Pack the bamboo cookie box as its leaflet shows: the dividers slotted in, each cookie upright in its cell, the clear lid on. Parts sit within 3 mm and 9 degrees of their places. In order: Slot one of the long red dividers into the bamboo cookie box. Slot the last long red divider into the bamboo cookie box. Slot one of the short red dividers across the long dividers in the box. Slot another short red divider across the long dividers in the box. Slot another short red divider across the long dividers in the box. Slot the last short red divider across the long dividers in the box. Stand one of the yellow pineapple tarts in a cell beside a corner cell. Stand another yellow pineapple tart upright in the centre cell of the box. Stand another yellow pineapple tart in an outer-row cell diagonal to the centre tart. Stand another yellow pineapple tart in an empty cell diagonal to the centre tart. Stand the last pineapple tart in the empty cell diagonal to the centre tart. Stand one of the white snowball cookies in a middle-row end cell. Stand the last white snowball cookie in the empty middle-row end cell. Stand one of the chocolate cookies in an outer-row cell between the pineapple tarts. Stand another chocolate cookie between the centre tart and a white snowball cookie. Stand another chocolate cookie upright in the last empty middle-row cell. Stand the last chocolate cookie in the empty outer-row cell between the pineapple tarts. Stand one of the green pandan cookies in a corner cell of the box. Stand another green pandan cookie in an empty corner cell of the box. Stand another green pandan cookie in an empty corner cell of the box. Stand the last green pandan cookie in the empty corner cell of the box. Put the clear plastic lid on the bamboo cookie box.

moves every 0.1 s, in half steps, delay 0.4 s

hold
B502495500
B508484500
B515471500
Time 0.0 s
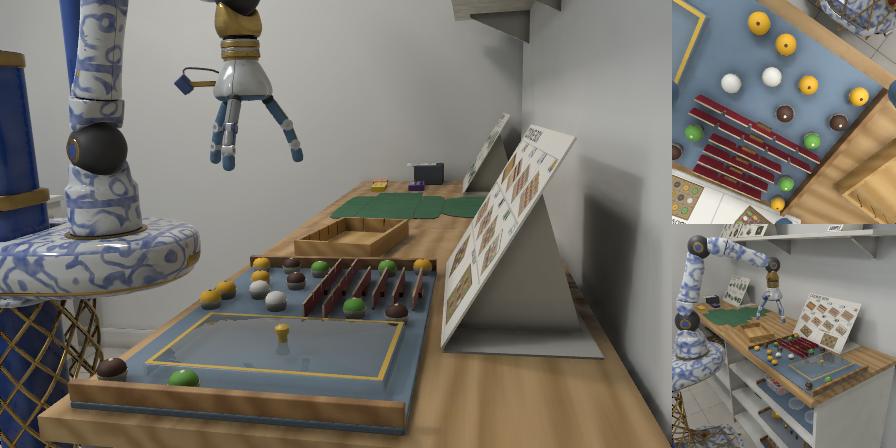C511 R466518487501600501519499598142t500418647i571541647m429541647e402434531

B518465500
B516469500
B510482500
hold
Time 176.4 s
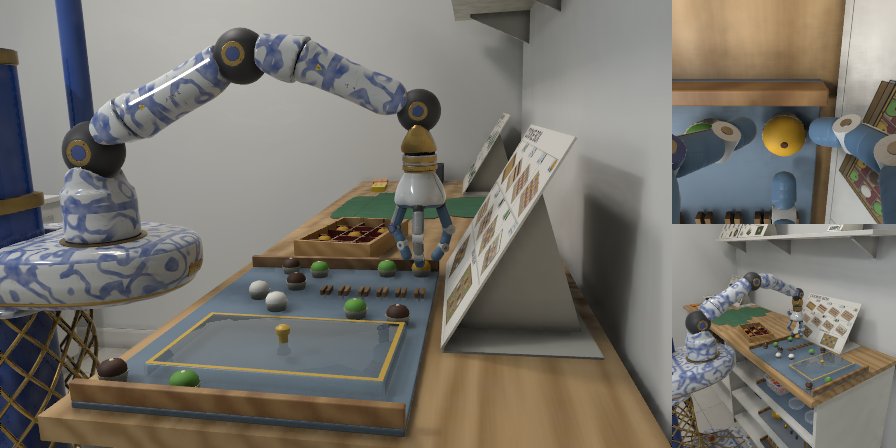C511 R539565504501600498574498432042t500470646i525514646m474515646e461476518

R499514499
R499512499
R500510500
hold
hold
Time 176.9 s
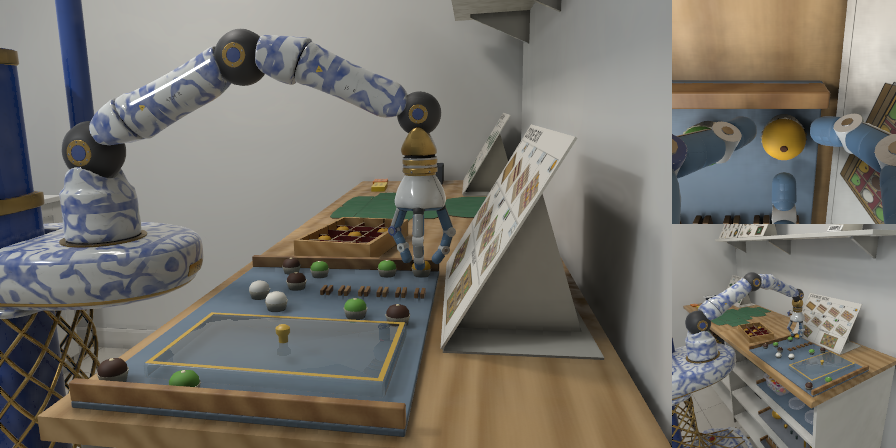C511 R539567504501600498574498432043t500470646i525514646m474515646e462477518

hold
Rt500505500i496498500m504498500
R501500501
Rt500505500i496498500m504498500
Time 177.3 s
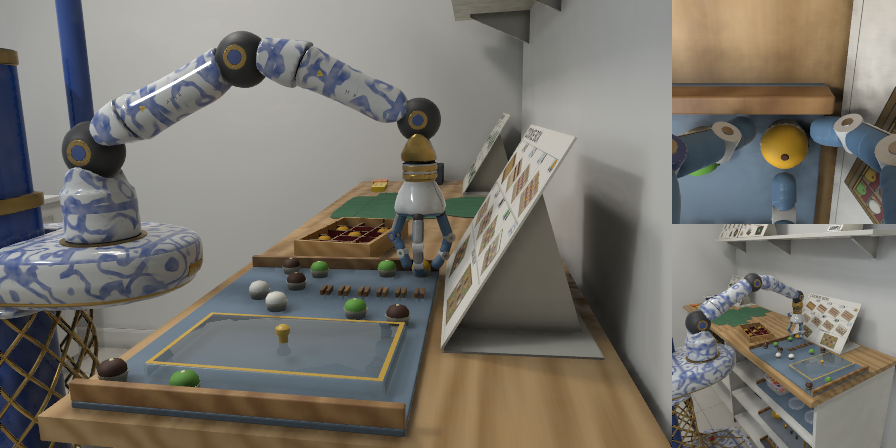C511 R539569504501600498574498432043t500470646i525514646m474515646e462477518

R500500503t500505500i496498500m504497500
Rt500505500i496498500m504497500
R500498500t500505500i496497500m504498500
Rt500501499i499499499m501499499
Rt500504498i494496497m505497497
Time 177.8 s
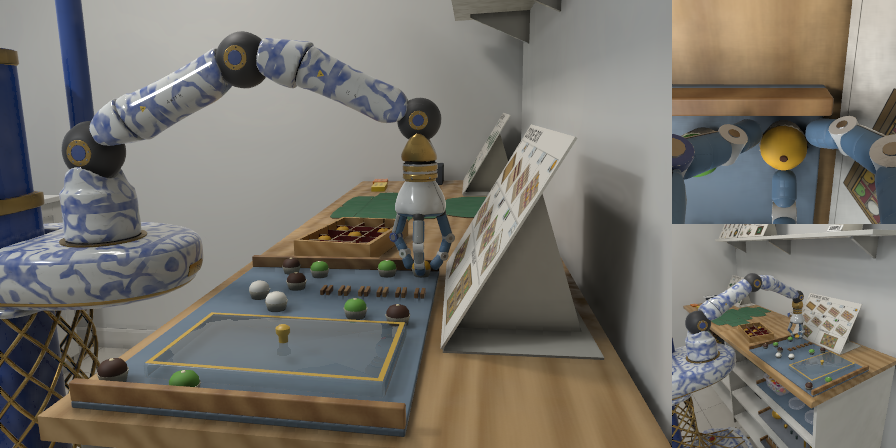C511 R539569505501600498574498432033t500476646i521512646m478513646e462477518

Rt500507497i491495496m508495496
hold
hold
R500494500
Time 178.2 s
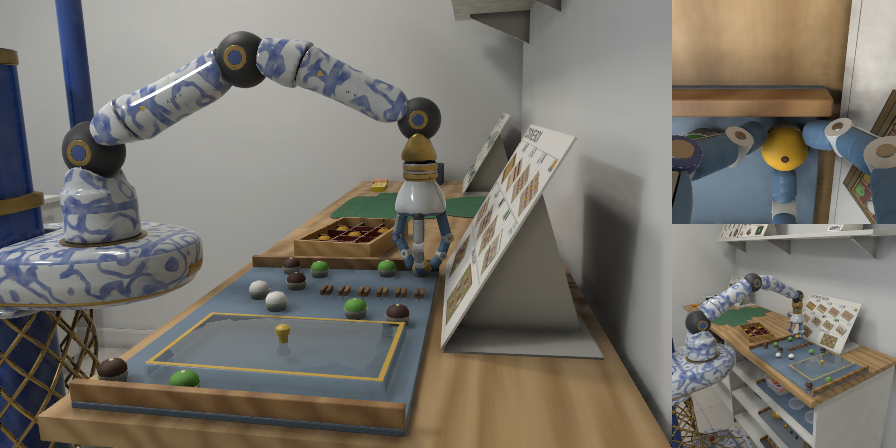C511 R539569505501600498574498432030t500478647i520512647m480512647e462477518

R499486501
R497476500
R496468502
R496456507
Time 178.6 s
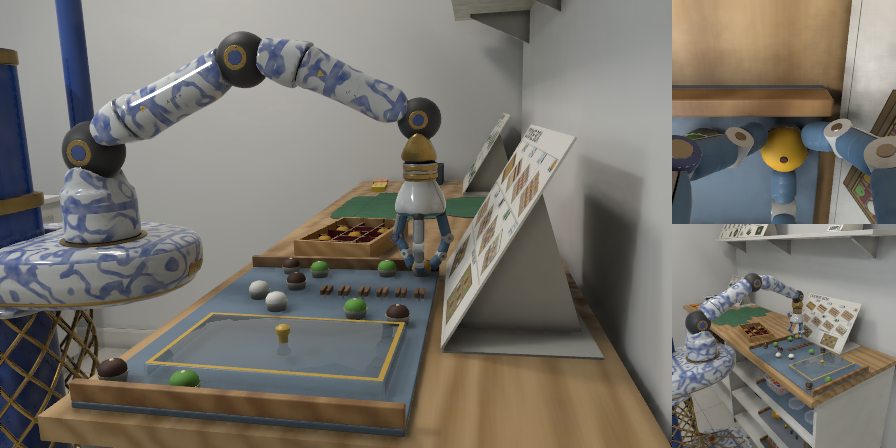C511 R539569505501600498574498432027t500479646i519511646m480511646e462477518

R494448519
R486450536500496500500
R480458555501492501500
R471474571501488501500
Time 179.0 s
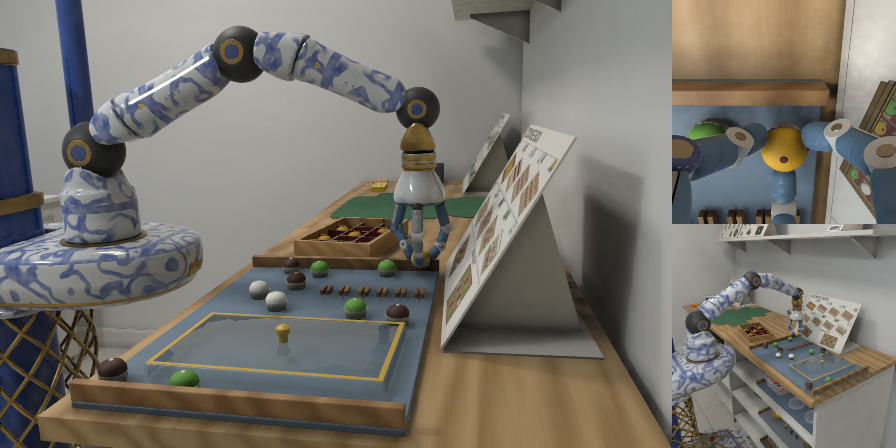C511 R538562505501600498574498432027t500479646i519511646m480511646e460474519

R469488579500484500500
R467496584500482500500
R467498584499482501500
R467500584500484503500
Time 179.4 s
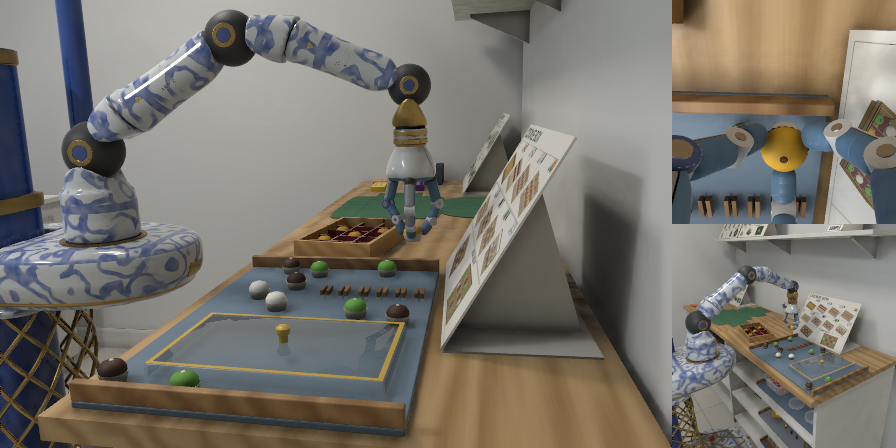C511 R534554516501600499577498436027t500479646i519511646m480511646e456465524

R466498585501484501500
R466498585501482501500
R467498584500482500500
R470508578500484500500
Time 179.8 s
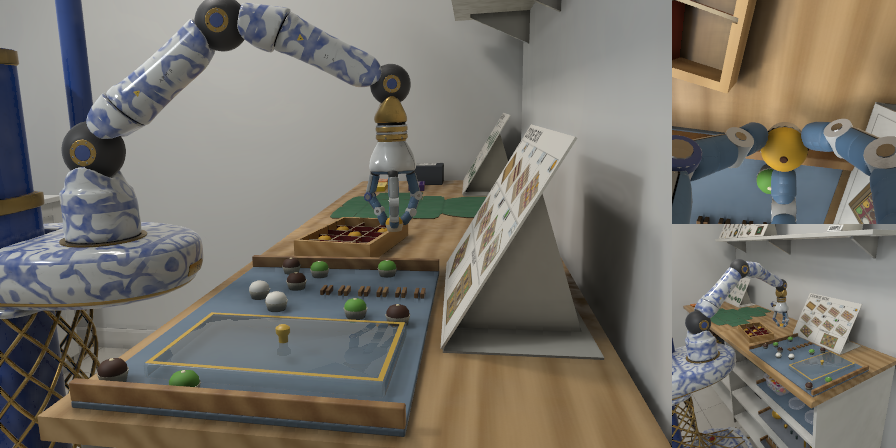C511 R527553534501600498584498446027t500479646i519511646m480511646e451459532

R472516569500486500500
R481530548501490501500
R490542526
R496544510
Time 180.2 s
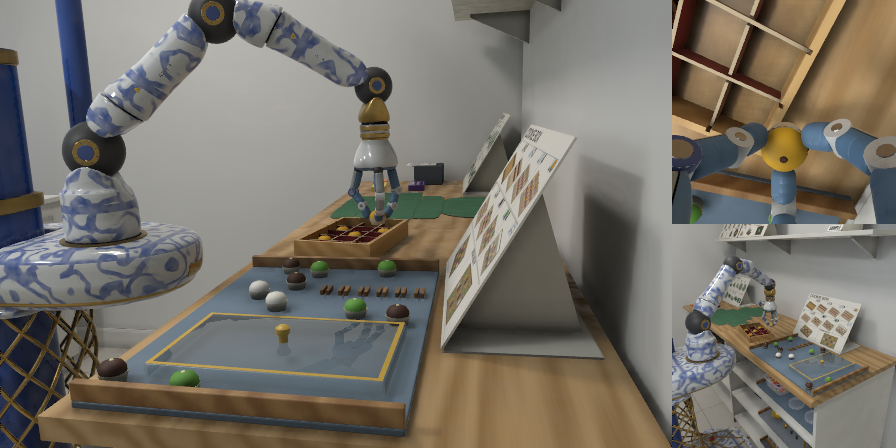C511 R521553551502600498590498457027t500479646i519511646m480511646e447455538

R499536504
R500524503
R501514501
hold
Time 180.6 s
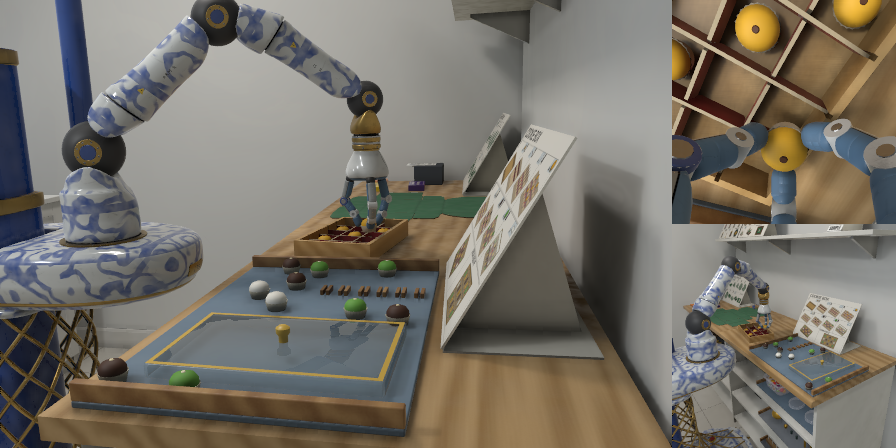C511 R518561558501600499592499461027t500479646i519511646m480511646e448457541

R500502500
hold
hold
R499500499t500505498i494496497m506497498
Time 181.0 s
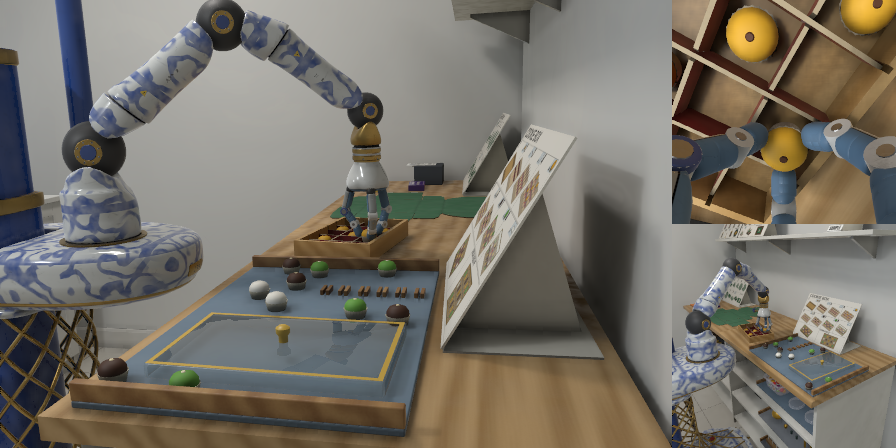C511 R518565559501600499592499461027t500479646i519511646m480511646e450459542

R498502496t500503499i495497498m505498499
R500504497i496497498m504499499
Rt500502499i497498499m503499499
Ri498498499m502499499
Rt500501499
R499500499i498499499
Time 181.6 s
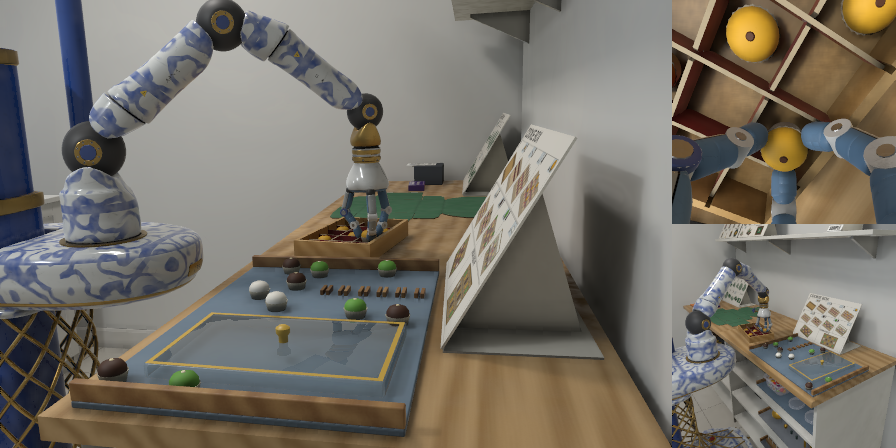C511 R518565558501600499592499461028t500479646i519511646m480511646e450459542

Rm501499500
Rt500501500i499500500m501500500
hold
Rt500499500i501500500m500500499
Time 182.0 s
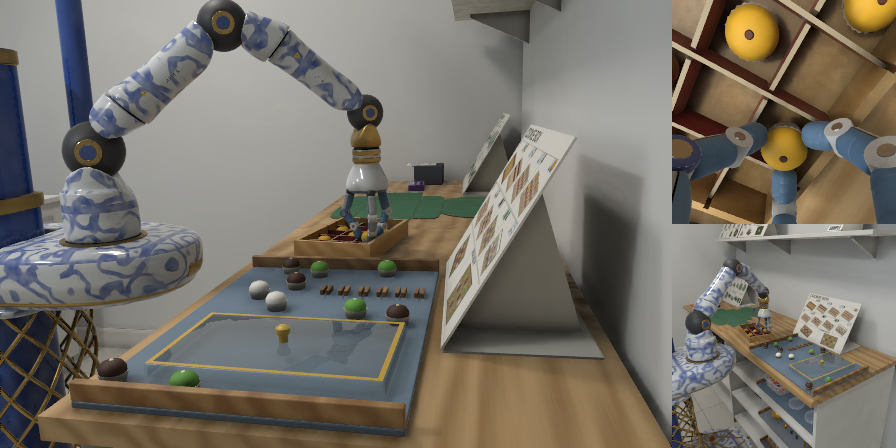C511 R518566558501600499592499461029t500478646i519511647m480512646e450459542

Rt500498500i501500500m499501500
Rt500497500i502501500m498501500
Rt500497500i503502500
Rt500497500
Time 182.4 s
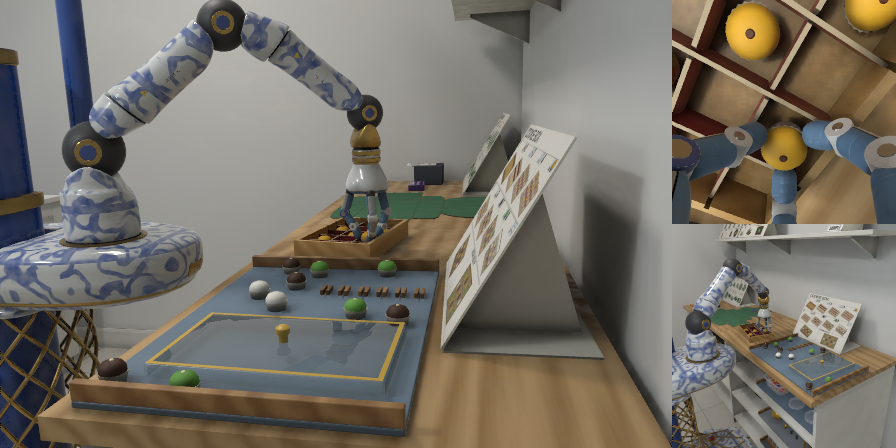C511 R518566558501600499592499461030t500478646i520512647m480512647e450459542

hold
Rm499500500
hold
hold
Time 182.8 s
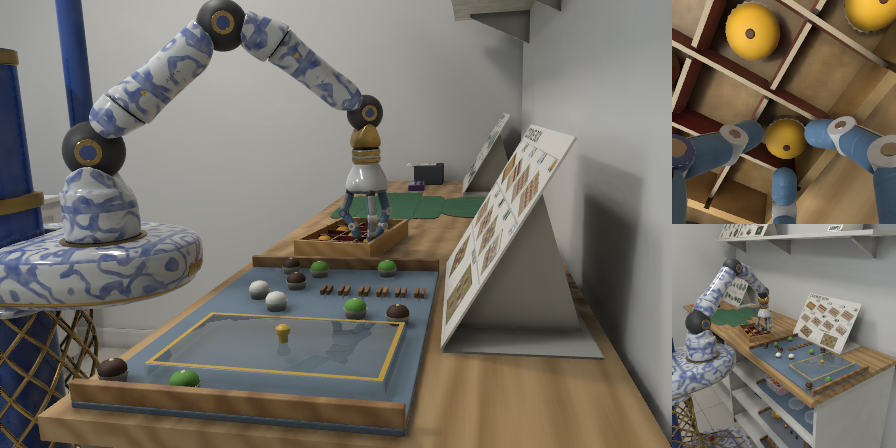C511 R518566558501600499592499461035t500475646i522513647m478513647e450459542

R500494500
R500486500
R500474500
R499468501
R499472501
R500482500
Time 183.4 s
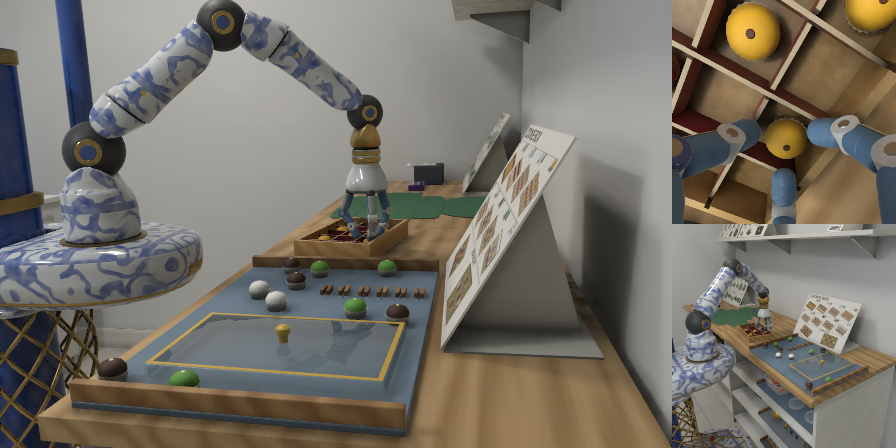C511 R518565558501600499592499461037t500474646i523513647m477513647e449459542

R500490500
hold
hold
hold
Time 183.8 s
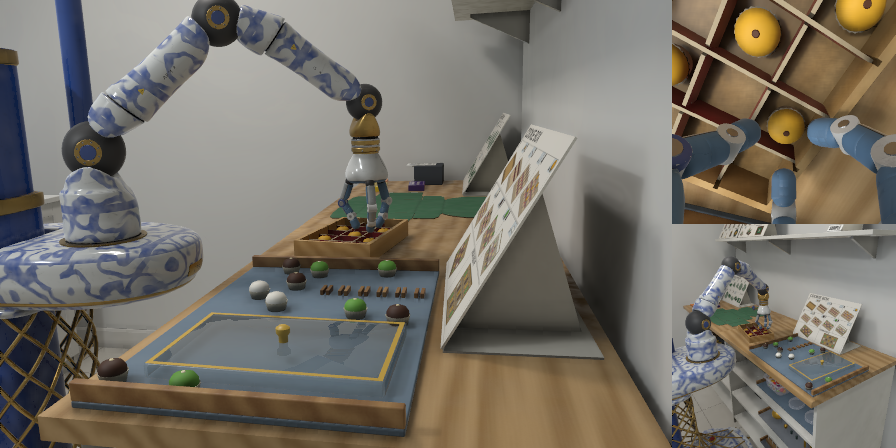C511 R518560559501600499592498461037t500474646i523513647m477513647e447457541

R504504496t500505500i495497500m505497500
R504508493t500511500i490494500m509495500
R504516493t500502500i496498499m504498499
R500520497t500506498i491495497m508495497
R499522499t500503500i497498500m503498500
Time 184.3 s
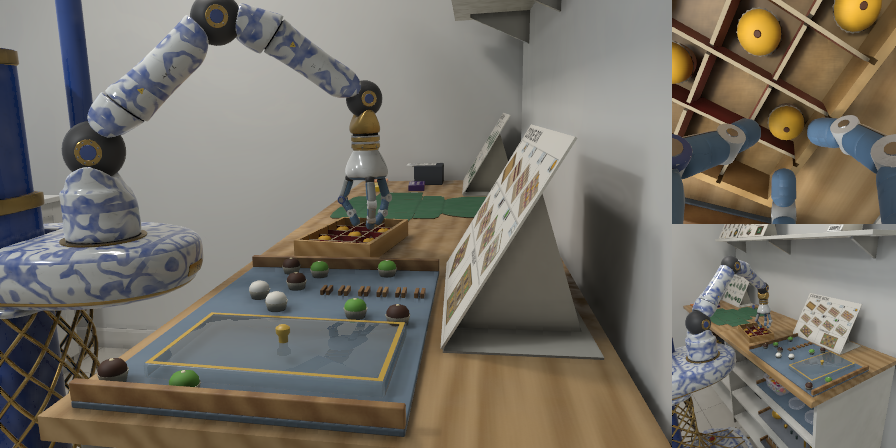C511 R518559559501600499592499461037t500474646i523513647m477513647e447457541

R500518500t500503500i497498500m502499500
R501516501t500504499i495497498m504498498
R501512501t500499500i501500500m499501500
Rt500502499i497498499m503499499
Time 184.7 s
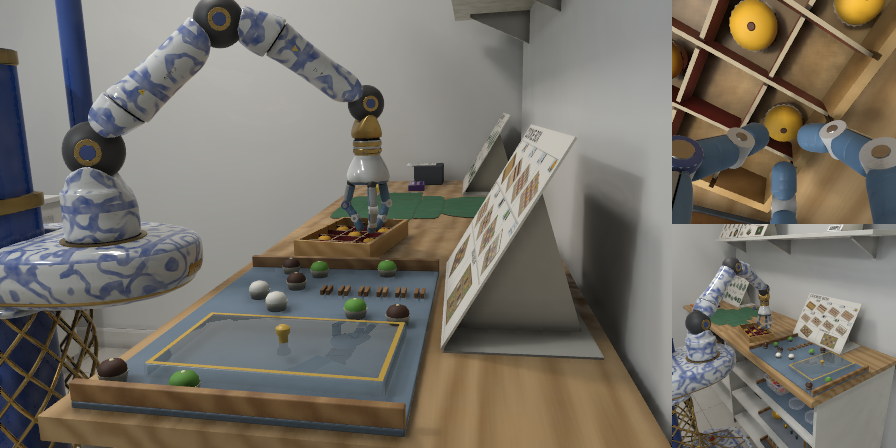C511 R518562558501600499592499461019t500481646i515508645m485508645e449458541

Rt500500501i502501502m498501502
Ri499500500m500500501
Rt500504499i495497498m504497498
R500500500t500500501i501501501m500500501
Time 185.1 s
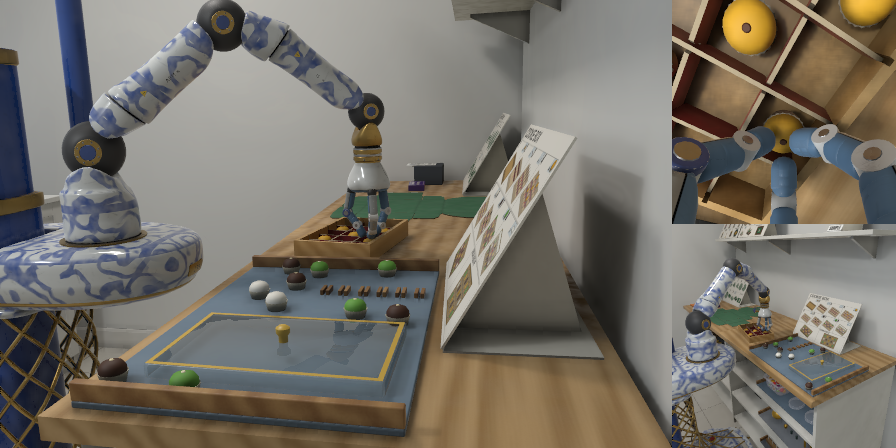C511 R519565558501600499592499461013t500484646i512507645m487507645e450459541

R500502500
R500504500t500498501
R499504501
hold
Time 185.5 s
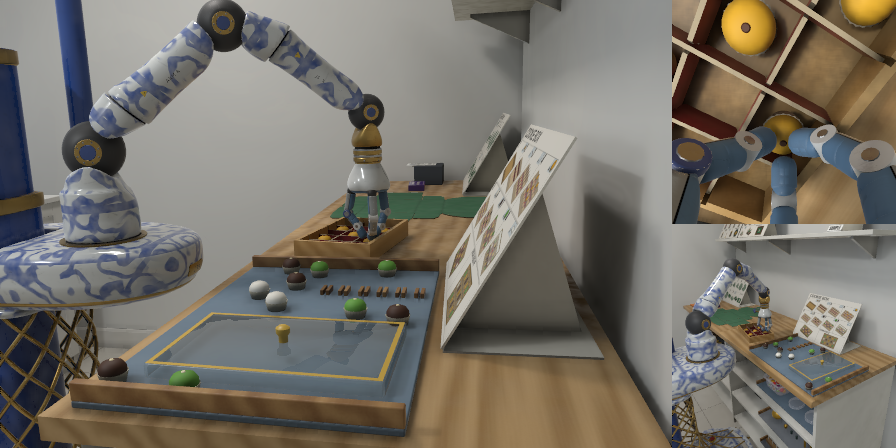C511 R519565558501600499592499461008t500487646i510505645m489506645e450459541

R500502500
Rm499500500
R500500500i501500500
hold
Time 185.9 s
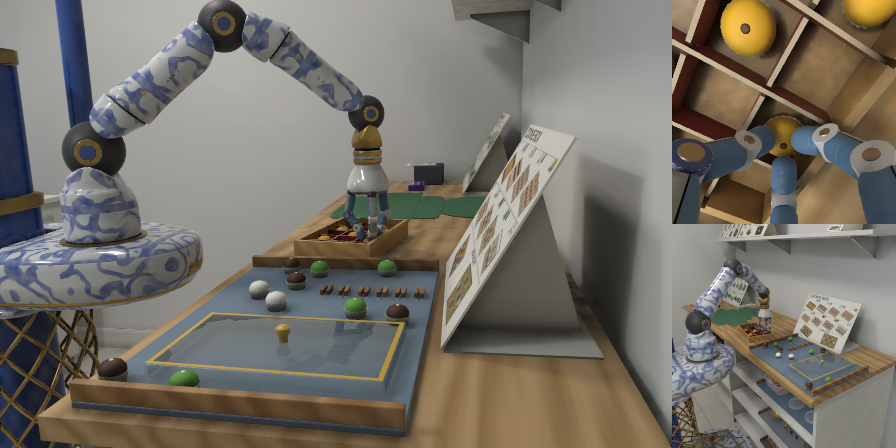C511 R519566558501600499592499461014t500485647i513507647m487508647e450460541

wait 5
R499500501
R497500503
R497500503
R497500503
Rm499500500
R499500501
hold
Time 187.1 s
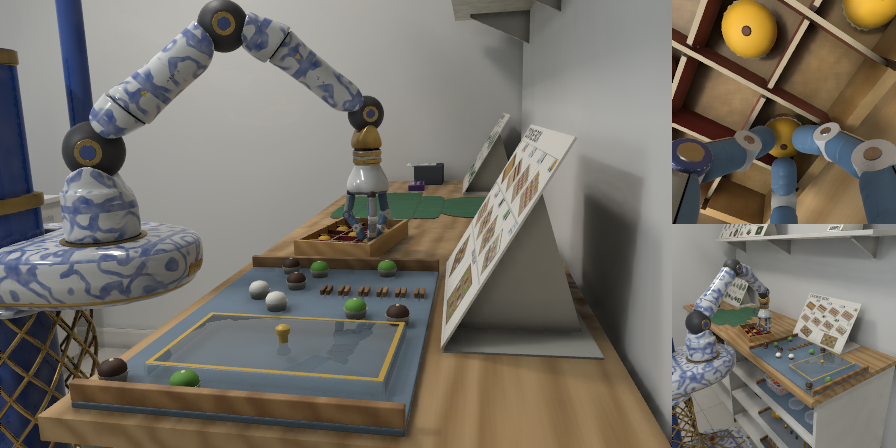C511 R518566558501600499592499461015t500485646i514508647m486508647e450460542

hold
R500496500
R500492500m501500500
R500484500
R500480500
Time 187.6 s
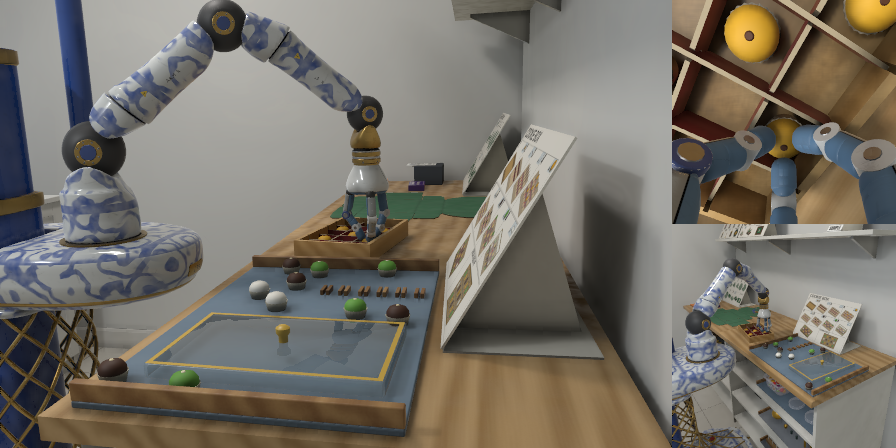C511 R518566559501600499592499461015t500485647i514508647m486508647e450459542

R500478500
R500478500
R500482500
R499488499
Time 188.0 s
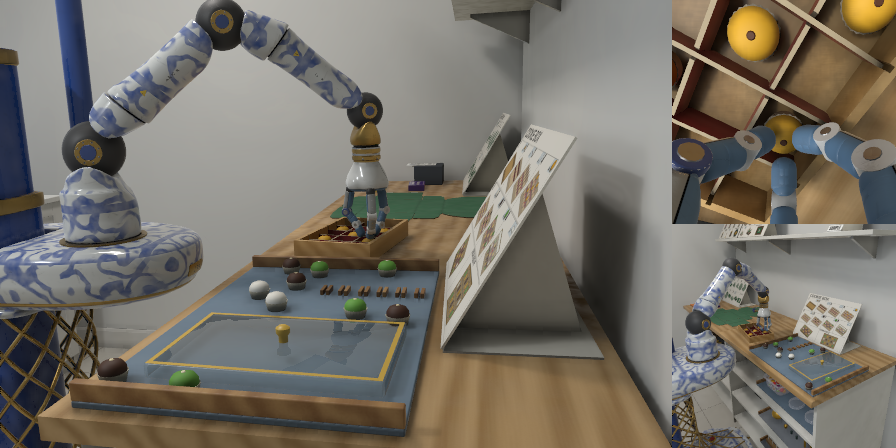C511 R518564559501600499592499461015t500485647i514508647m487508647e449458542

hold
hold
hold
R496492496t500494500i505503500m495503500
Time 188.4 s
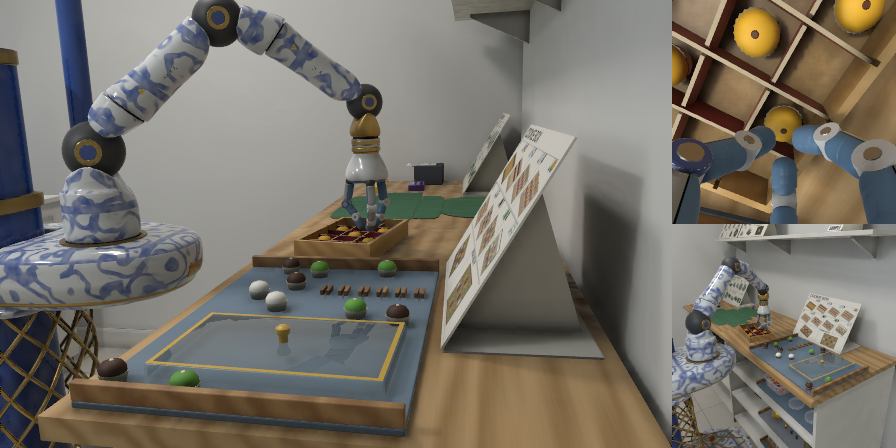C511 R518560559501600499592499461015t500485647i514508647m487508647e448457541

R492484490t500489500i509506500m490505500
R486478479t500487500i511507500m489506500
R481474467
R472472450500504500500m495503500
R460472437500508500500
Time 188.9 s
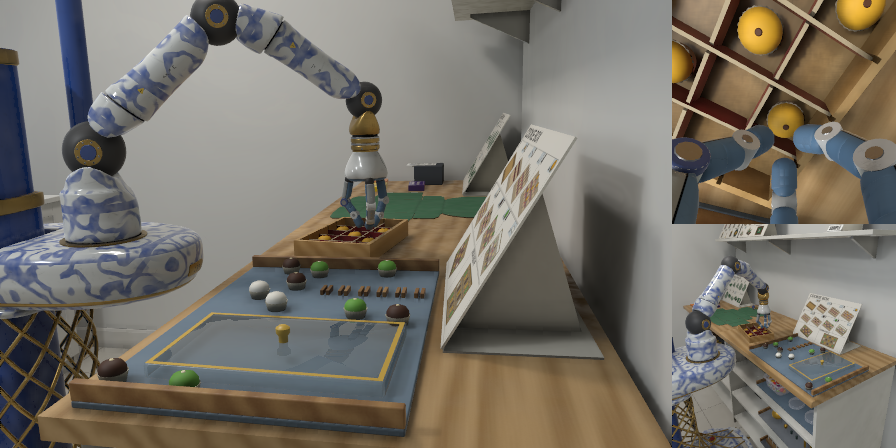C511 R517558558501600499592499461024t500479647i517510647m483510647e446456541

R452482427499512501500
R452492425499514501500
R452500422499514501500
R452502422499516501500
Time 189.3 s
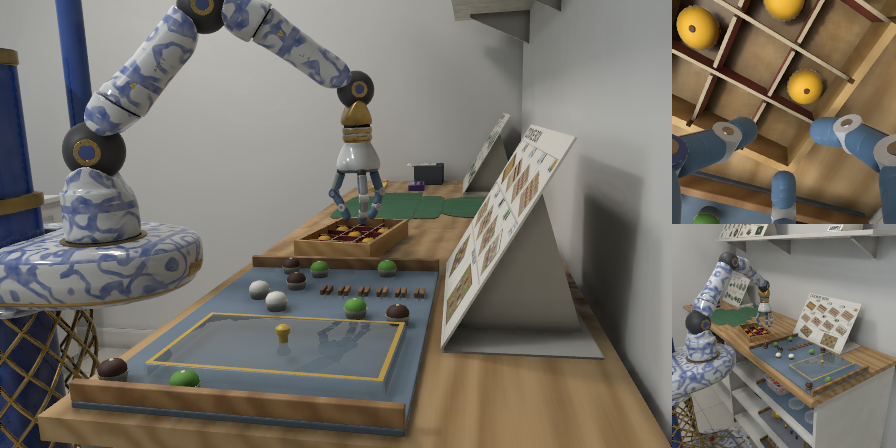C511 R511553548502600499591498459042t500471647i525515647m475514647e440449536

R452500422499516501500
R452498422500514500500
R449498419501514501500
R449498422500516503500
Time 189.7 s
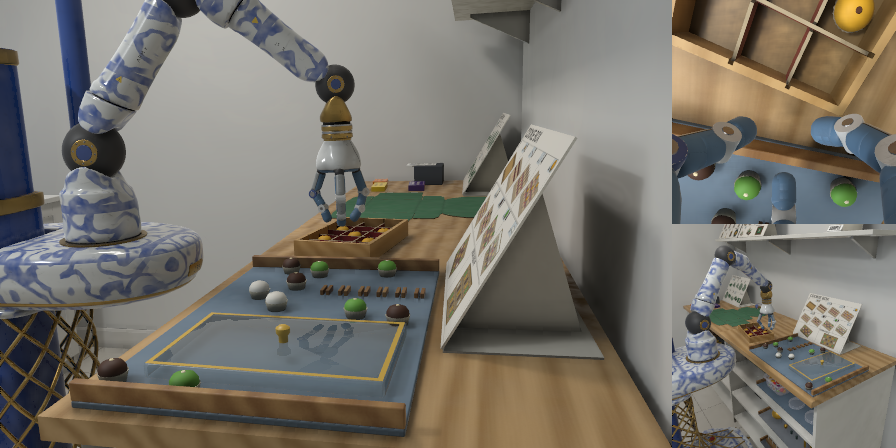C511 R501552532501600499586498449043t500471647i525515647m474515647e432443531

R449498422499516501500
R449498422499516501500
R449498422500514500500
R452500422499514501500
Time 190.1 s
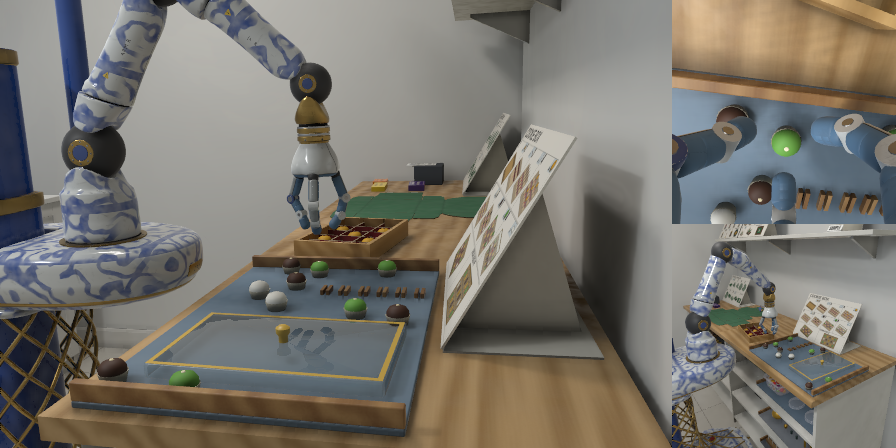C511 R491552515501600499580499440043t500471647i525515647m474515647e425440525

R454500423499514501500
R458504424499516501500
R460518431500514500500
R465532444500510500500
